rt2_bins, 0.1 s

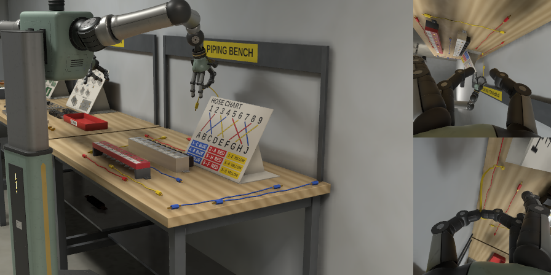R 568 -367 293, 34 1 -94, -94 -4 -34, 0, tips 0 -11 129, 23 78 145, 0 5 131, -23 77 145. L 433 222 296, 13 -78 -61, 99 16 0, 28, tips 0 24 145, 23 -101 130, 0 -22 147, -23 -101 130. Base. Camera -1268 -2129 608, 70 68 -21, 69 -72 0

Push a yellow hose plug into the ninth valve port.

0 132 135 128 128 128 131 255 128 128 128 128 128 128 128 128 128 128 128 128 128 128 128 128 128 128 197 128 128 128 128 128 128 128 128 128 128 128 128 127 126 126
